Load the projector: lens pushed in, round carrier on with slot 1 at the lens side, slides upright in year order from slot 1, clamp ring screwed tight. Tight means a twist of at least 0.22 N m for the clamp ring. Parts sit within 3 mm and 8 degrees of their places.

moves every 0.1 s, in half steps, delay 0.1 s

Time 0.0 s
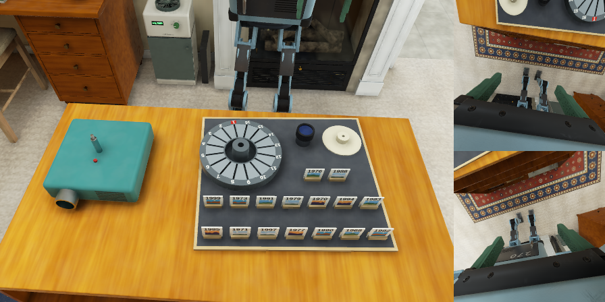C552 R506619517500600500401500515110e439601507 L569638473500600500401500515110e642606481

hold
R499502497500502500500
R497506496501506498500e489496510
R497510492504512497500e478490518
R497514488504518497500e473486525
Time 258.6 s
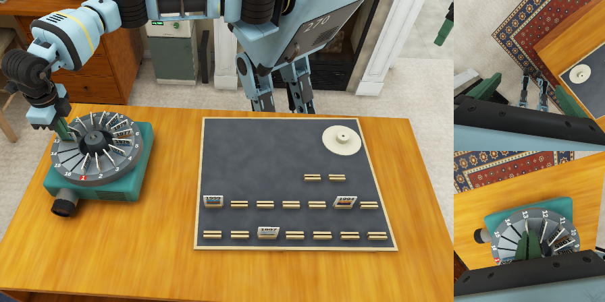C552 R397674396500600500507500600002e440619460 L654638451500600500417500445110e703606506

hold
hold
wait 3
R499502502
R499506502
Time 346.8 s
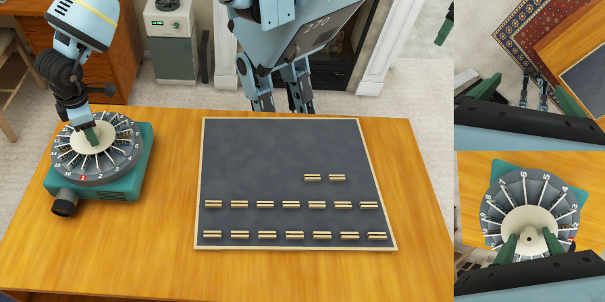C552 R416672394500600501543501410054e459577443 L654638451500600500417500445110e703607506

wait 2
R500500500500500500497
hold
R500500500500500500497
hold
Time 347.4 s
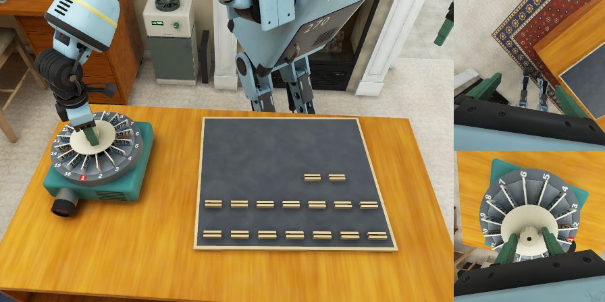C552 R416672394500600501543501410051e459577443 L654638451500600500417500445110e703607506

R500500500500500500497
hold
R500500500500500500497
hold
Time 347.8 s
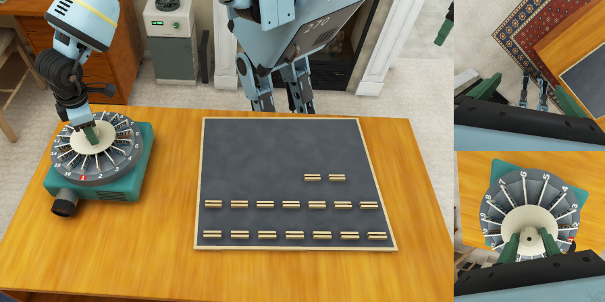C552 R416672394500600501543501410042e459577443 L654638451500600500417500445110e703607506

R500500500500500500497
hold
R500500500500500500497
hold
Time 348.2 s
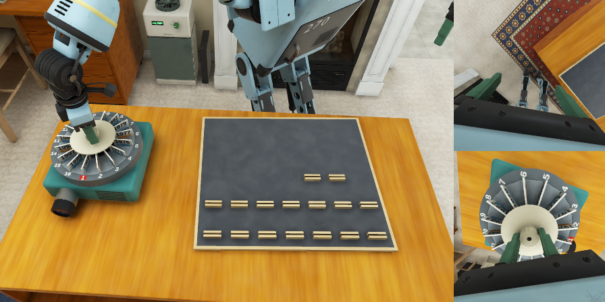C552 R416672394500600501543501410039e459577443 L654638451500600500417500445110e703607506

R500500500500500500497
hold
R500500500500500500497
hold
R500500500500500500497
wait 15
R500500500500518500500
R500500500500550500500
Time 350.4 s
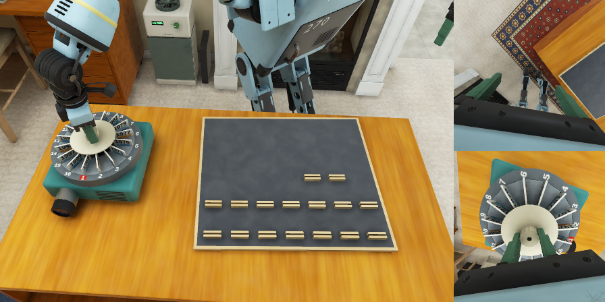C552 R416672394500600501542501409035e459577443 L654638451500600500417500445110e703607506

R500500500500572500500
R500500500500578500500
R500500500500580500500
R500500500502580501500
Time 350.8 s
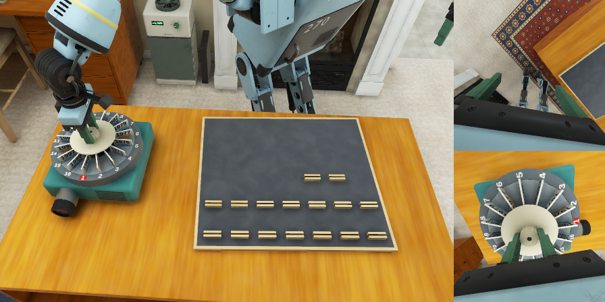C552 R416672394501600501491501400035e461575439 L654638451500600500417500445110e703607506

R498500499502580501500
R498500499500580500500
R500500500500580500500
R500500500502578501500
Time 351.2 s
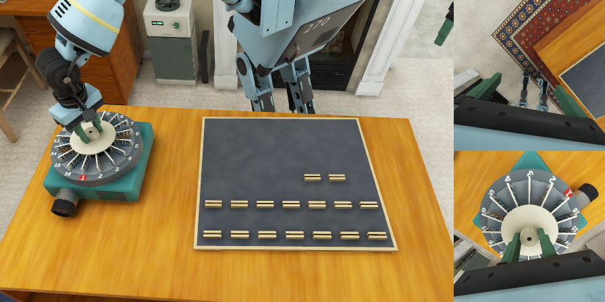C552 R416672394501600500436501423035e465575433 L654638451500600500417500445110e703607506

R500500500502578501500
R500500500500580500500
R500500500500580500500
R500500500500580500500
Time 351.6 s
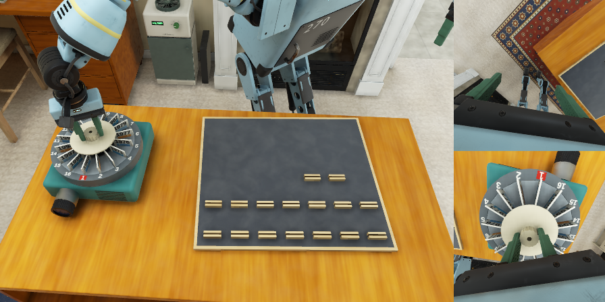C552 R415672394501600500404501473035e470575427 L654638451500600500417500445110e703607506

R500500500500580500500
R500500500500580500500
R500500500500578500500
R500500500500578500500
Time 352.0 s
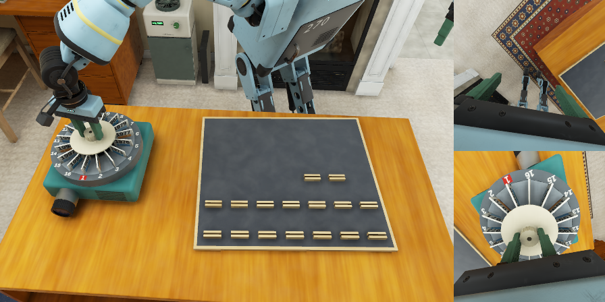C552 R415672394501600499405501532035e474576422 L654638451500600500417500445110e703607506

R500500500500580500500
R500500500500580500500
R500500500500580500500
R500500500500560500500
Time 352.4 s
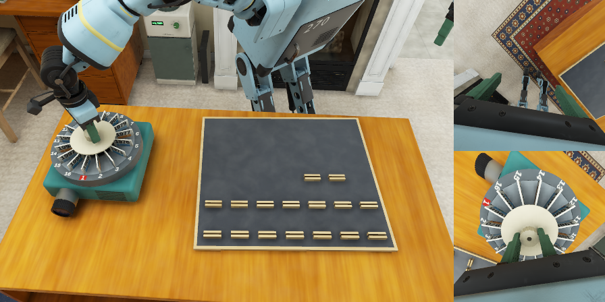C552 R415672394500600499440501580035e478578416 L654638451500600500417500445110e703607506

R500500500500530500500
hold
hold
R500500500500500500519
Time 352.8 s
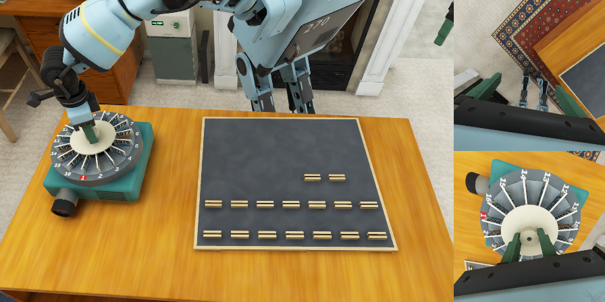C552 R415672394500600499458501591035e480579413 L654638451500600500417500445110e703607506

hold
hold
hold
hold
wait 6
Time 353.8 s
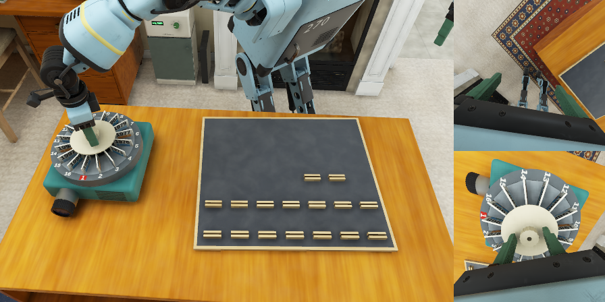C552 R415672394500600499458501591054e480579413 L654638451500600500417500445110e703607506

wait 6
R500500500500486500500
R500500500500462500500
R500500500500444500500
R500500500500438500500
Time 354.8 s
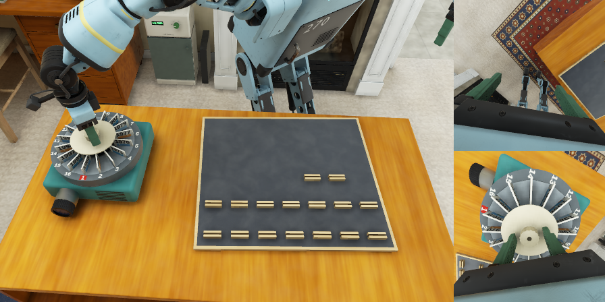C552 R415672394500600499442501581054e479578415 L654638451500600500417500445110e703607506

R500500500500438500500
R502500501500438500500
R502500501500438500500
R501500498500438500500
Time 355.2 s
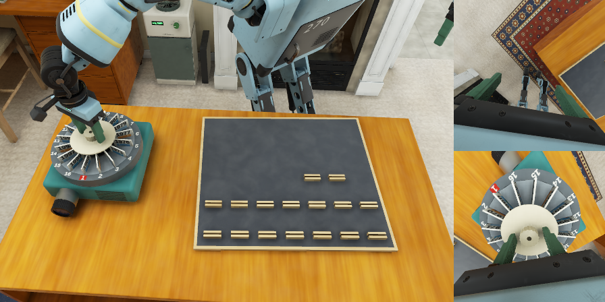C552 R415672394501600499411501546054e476576419 L654638451500600500417500445110e703607506

R499500497500440500500
R500500500500440500500
R499500502500438500500
R499500502500438500500
